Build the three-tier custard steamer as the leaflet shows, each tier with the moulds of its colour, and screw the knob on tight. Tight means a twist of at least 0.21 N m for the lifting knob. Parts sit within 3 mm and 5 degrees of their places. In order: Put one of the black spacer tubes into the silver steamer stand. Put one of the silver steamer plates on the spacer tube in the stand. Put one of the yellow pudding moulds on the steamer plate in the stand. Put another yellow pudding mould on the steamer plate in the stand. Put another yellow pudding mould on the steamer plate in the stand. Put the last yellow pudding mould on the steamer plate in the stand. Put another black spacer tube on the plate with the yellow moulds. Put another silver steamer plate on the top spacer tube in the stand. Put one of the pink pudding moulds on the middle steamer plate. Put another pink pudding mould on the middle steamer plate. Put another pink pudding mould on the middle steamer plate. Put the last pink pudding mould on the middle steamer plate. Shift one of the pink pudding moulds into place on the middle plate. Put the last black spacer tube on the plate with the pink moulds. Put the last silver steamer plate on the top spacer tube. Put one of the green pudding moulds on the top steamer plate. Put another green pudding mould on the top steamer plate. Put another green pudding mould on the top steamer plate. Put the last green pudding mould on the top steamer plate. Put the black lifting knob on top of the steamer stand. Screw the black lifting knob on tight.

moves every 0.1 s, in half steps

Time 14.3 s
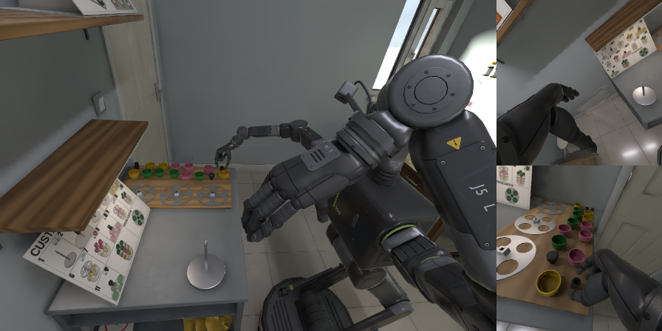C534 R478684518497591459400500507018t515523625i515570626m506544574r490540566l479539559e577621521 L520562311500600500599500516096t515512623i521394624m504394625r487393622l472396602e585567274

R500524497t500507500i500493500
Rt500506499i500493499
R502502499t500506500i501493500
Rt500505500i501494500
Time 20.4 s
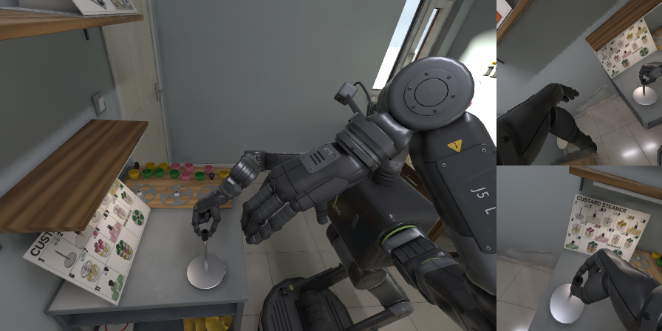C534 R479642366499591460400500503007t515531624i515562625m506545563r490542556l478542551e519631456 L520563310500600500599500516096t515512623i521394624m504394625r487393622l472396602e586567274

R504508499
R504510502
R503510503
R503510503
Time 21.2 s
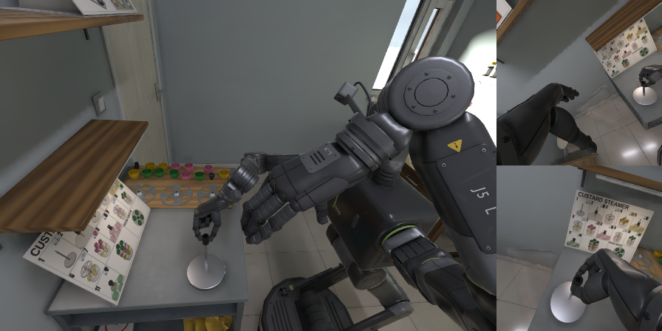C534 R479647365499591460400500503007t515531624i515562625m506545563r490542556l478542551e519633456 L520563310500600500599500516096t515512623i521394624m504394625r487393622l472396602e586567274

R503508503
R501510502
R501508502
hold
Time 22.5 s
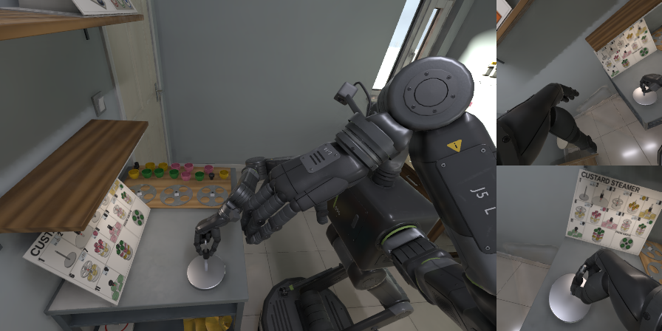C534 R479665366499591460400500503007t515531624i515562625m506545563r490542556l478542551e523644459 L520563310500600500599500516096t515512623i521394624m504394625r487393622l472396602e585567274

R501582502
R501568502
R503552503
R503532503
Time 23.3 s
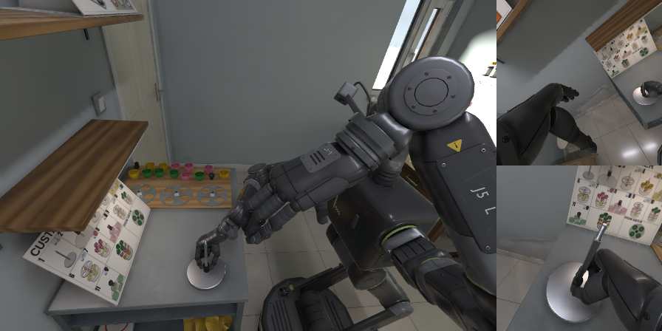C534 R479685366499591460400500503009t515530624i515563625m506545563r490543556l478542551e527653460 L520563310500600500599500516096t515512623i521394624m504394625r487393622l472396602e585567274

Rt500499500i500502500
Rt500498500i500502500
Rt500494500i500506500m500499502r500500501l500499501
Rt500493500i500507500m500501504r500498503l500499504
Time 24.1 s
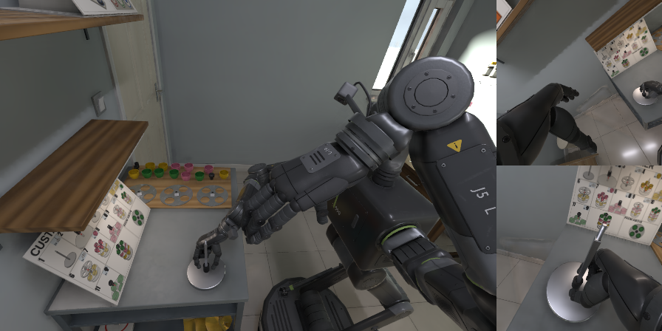C534 R479685366499591460400500503021t515522624i515572625m506544570r490541562l479539556e527653460 L520563310500600500599500516096t515512623i521394624m504394625r487393622l472396602e585567274

Rm500499504r500500502
Rm500500502l500500502
Rm500500501r500500502
hold
R502496509r500500502l500501501
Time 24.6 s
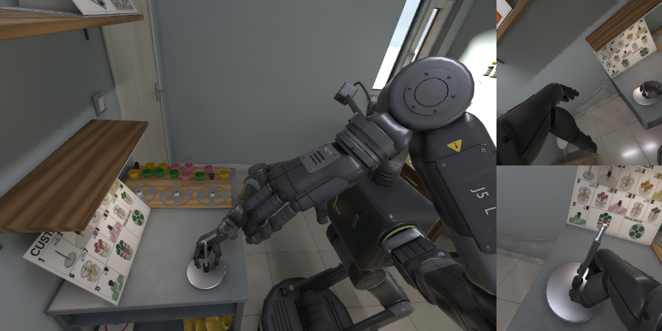C534 R479685366499591460400500503021t515522624i515572625m506544574r491540565l479538559e527653460 L520563310500600500599500516096t515512623i521394624m504394625r487393622l472396602e585567274

R502490522e499490521
R503484544500498500500e504484543
R500476570e514480564
R500472591500498500500e523478582 L503496503
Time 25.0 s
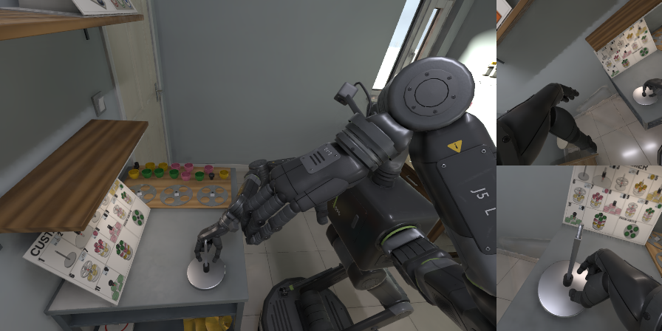C534 R479683373499592460400500502021t515522624i515572625m506544574r491540566l478539560e528650468 L520563310500600500599500516096t515512623i521394624m504394625r487393622l472396602e585567274

R497476606500498500500e532476593
R496484612500496500500e539476595
R492488616500496500500e546474594
R491490614500496500500e551470587
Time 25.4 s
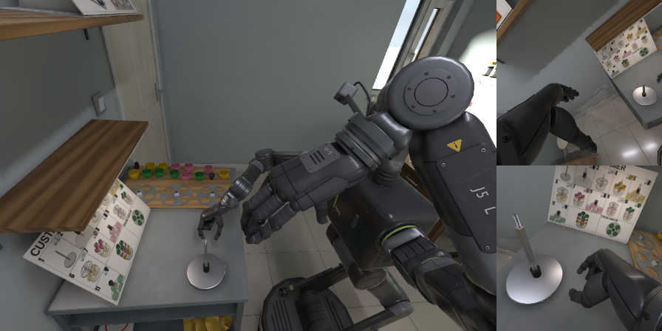C534 R478679392500591460400500500021t515522624i515572625m506544574r491540566l478539560e536645486 L520563310500600500599500516096t515512623i521394624m504394625r487393622l472396602e585567274

R491490614500496500500
R492490613500494500500
R492492613500494500500
R489490613
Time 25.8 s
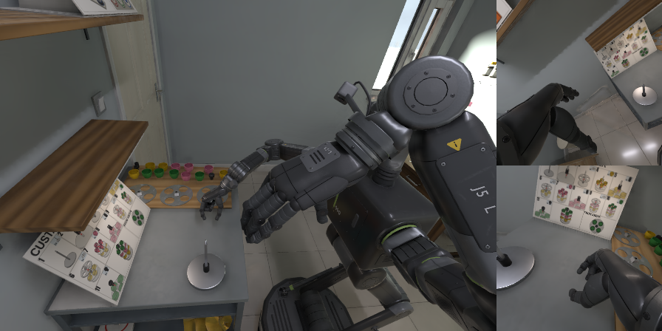C534 R476677418501592460400500497021t515522624i515572625m506544574r491540566l478539560e547639502 L520563310500600500599500516096t515512623i521394624m504394625r487393622l472396602e585567274

R491492611500496500500
R491490611500496500500
R492492613500496500500
R492490613500496500500
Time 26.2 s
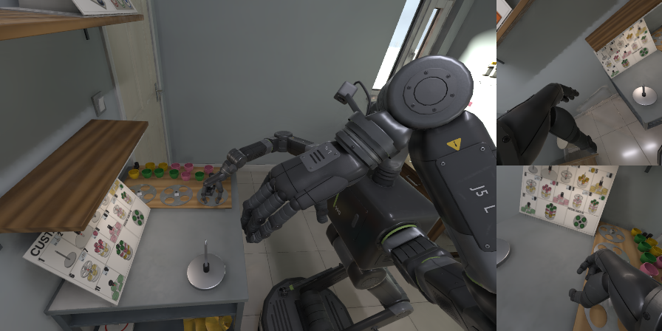C534 R474676441502591460400500494021t515522624i515572625m506544574r491540566l478539560e558632512 L520563311500600500599500516096t515512623i521394624m504394625r487393622l472396602e585567274

R491490611500496500500
R490494604500496500500
R493502589
R496508561
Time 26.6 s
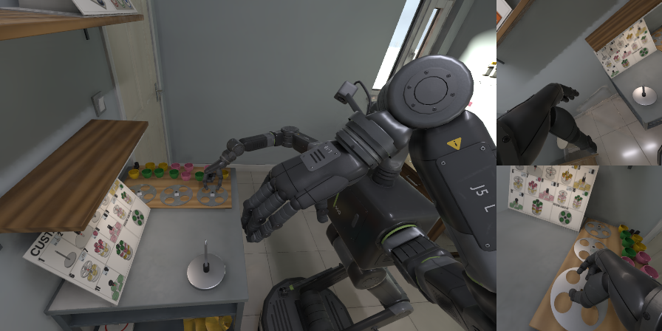C534 R472675460503591459400500492021t515522624i515572625m506544574r491540566l478539560e566628516 L520562311500600500599500516096t515512623i521394624m504394625r487393622l472396602e585567274

R499514530
R501514507
hold
hold
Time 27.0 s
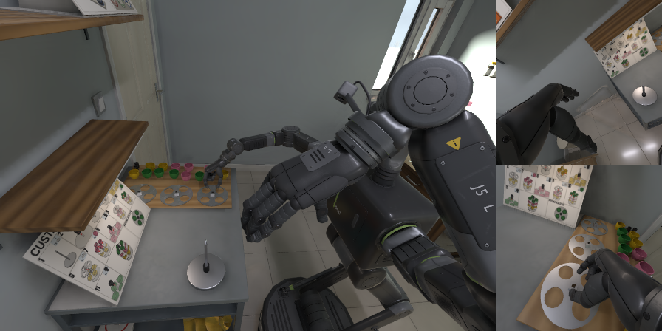C534 R472678466503591459400500491021t515522624i515572625m506544574r491540566l478539560e567628517 L520563311500600500599500516096t515512623i521394624m504394625r487393622l472396602e585567274

hold
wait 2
R501498494
hold
R501498494
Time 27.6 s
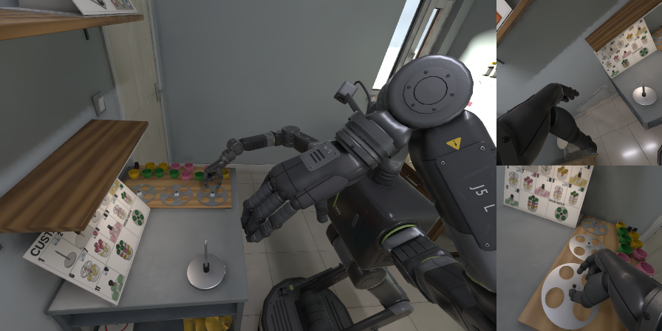C534 R472678465503591459400500491021t515522624i515572625m506544574r491540566l478539560e566628517 L520562311500600500599500516096t515512623i521394624m504394625r487393622l472396602e585567274

hold
hold
hold
R502508499
R502522499
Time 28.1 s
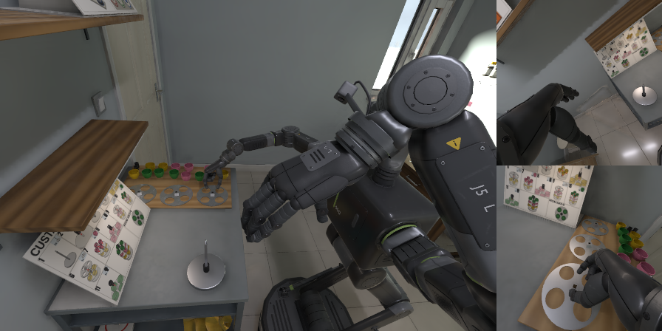C534 R471678465503591459400500491021t515522624i515572625m506544574r491540566l478539560e566628517 L520562311500600500599500516096t515512623i521394624m504394625r487393622l472396602e585567274

R503538500
R500542500t500502500i500497500
R500534500t500504500i500495500e496502498
R500520500
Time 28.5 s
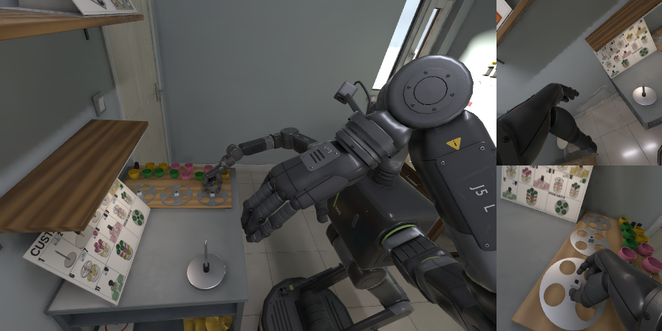C534 R472687465504591459400500491018t515523624i515570625m506544574r491540566l478539560e566630516 L520563311500600500599500516096t515512623i521394624m504394625r487393622l472396602e585567274

R502506499t500504500i500495500
R502502499t500503500i500495500
Rt500503500i500495500
R502498499t500503500i500495500
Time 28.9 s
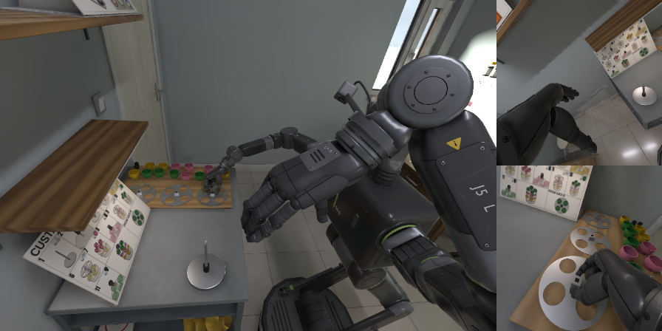C534 R471688465503591459400500491011t515527624i516564626m506544574r491540566l478539560e565630516 L520562311500600500599500516096t515512623i521394624m504394625r487393622l472396602e585567274

Rt500503500i500495500
Rt500504500i500498500
Rt499500500i500497499
R502490499t500504499i501493498m500500499r500500499l500500499
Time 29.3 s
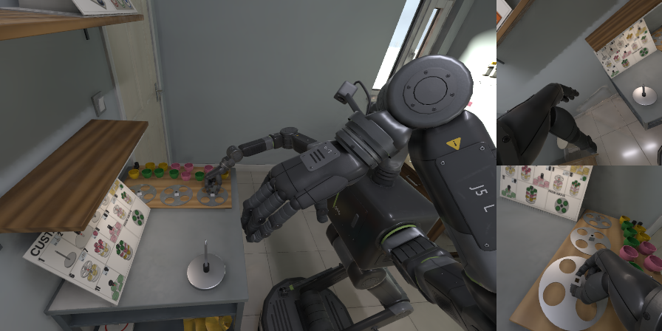C534 R471688465503591459400500492008t515529624i515562626m506544574r491540566l478539560e565630516 L520563311500600500599500516096t515512623i521394624m504394625r487393622l472396602e585567274

R502476499t501508498i502489497m500500497r500500497l500500497
R501456486t501512497i502488496l501500497
R503438463i501490497m500500497r499500497
R505430437t501513497i501489497m500500497r499500497l501501498
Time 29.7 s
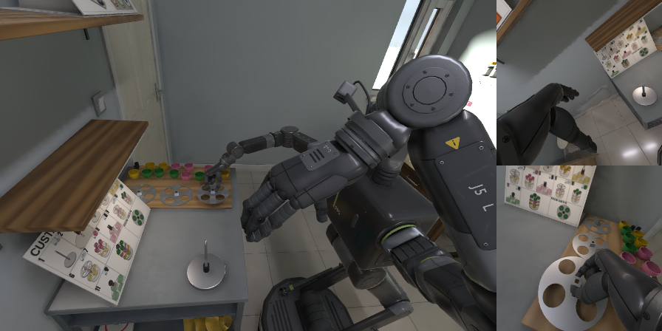C534 R472679461503591459400500492007t515529624i516559625m506544570r490540563l479540556e565628516 L520562311500600500599500516096t515512623i521394624m504394625r487393622l472396602e585567274

R507432414m500500497l501500498
R509436401m500500497r500500497l500500498
R508438397500502500500t502512497i502488496m500500497l500500498
R507438398m500500497r500501497l500500498
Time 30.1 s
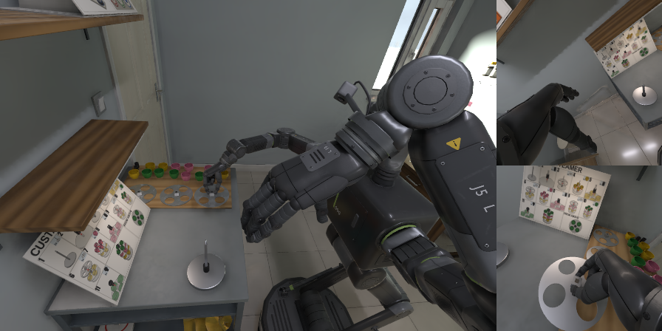C534 R473667442503591460400500493007t515530624i516560626m507544567r490540560l479540554e559629513 L520563311500600500599500516096t515512623i521394624m504394625r487393622l472396602e585567274

R508438397500502500500
R510438396m500500497r500501497l500501498
R511438397500502500500e435498453
R510440399e433492447
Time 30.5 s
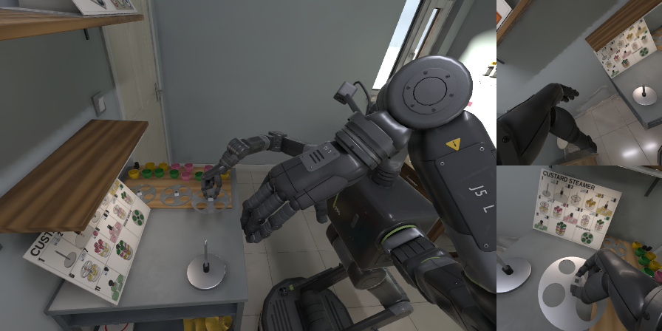C534 R475655421502591460400500494007t515530624i516560626m507544564r490541557l478541552e547630505 L520563311500600500599500516096t515512623i521394624m504394625r487393622l472396602e585567274

R508440400500502500500m500501499r500501499l500501499e432490440
R508442397e431488430
R511444395500502500500
R512454392500502500500
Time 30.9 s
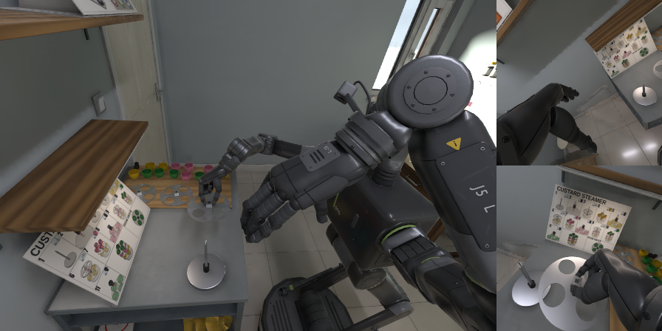C534 R477644400502591460400500495007t515530624i516560626m507545563r490542556l478542551e533628491 L520563310500600500599500516096t515512623i521394624m504394625r487393622l472396602e585567274

R510466390500502500500
R509478386
R512488386500502500500e454486403
R511496395e463488411
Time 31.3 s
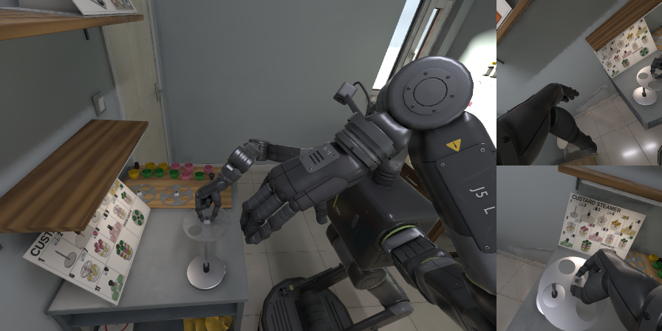C534 R478641377502592460400501496007t515530624i516560626m507545563r490542556l478542551e522625472 L520563310500600500599500516096t515512623i521394624m504394625r487393622l472396602e585567274

R510502409498502501500
R506510435
R504514468
R503514495
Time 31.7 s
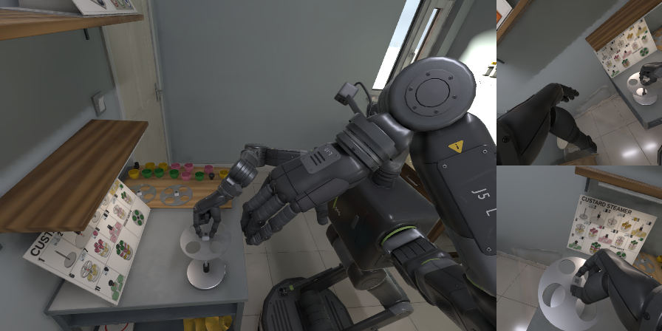C534 R479643366501591460400500497007t515530624i516560626m507545563r490542556l478542551e519625460 L520563310500600500599500516096t515512623i521394624m504394625r487393622l472396602e585567274

R503508503
hold
hold
hold
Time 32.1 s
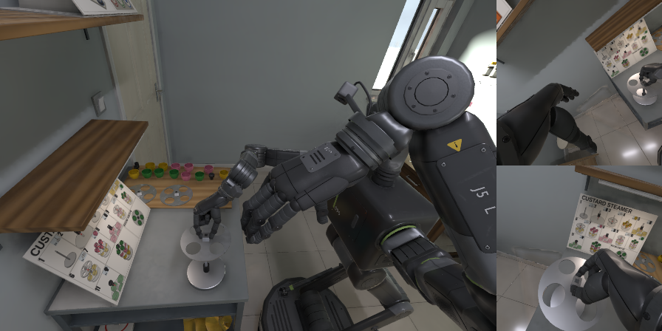C534 R479644366501591459400500497007t515530624i516560626m507545563r490542556l478542551e519626460 L520563310500600500599500516096t515512623i521394624m504394625r487393622l472396602e585567274

hold
R503496503
R502496506
hold
hold
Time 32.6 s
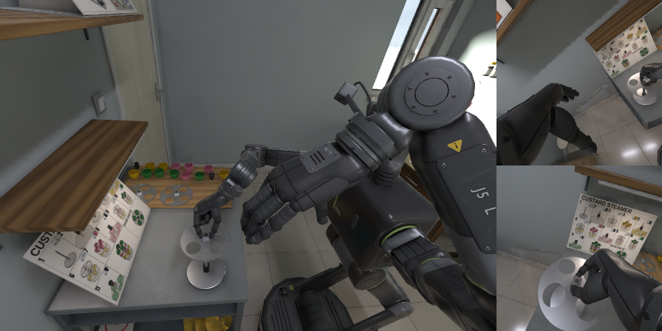C534 R479644366501591459400500497007t515530624i516560626m507545563r490542556l478542551e519626460 L520563310500600500599500516096t515512623i521394624m504394625r487393622l472396602e585567274

R503498503
hold
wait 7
R500500500501504502500
R498502501503506503500
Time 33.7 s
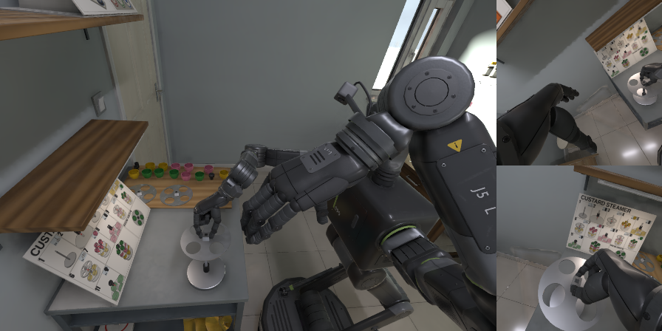C534 R479644366500592460400500499007t515530624i516560626m507545563r490542556l478542551e519626460 L520563310500600500599500516096t515512623i521394624m504394625r487393622l472396602e585567274

R500506500
R501508502
R503510500
R503508503
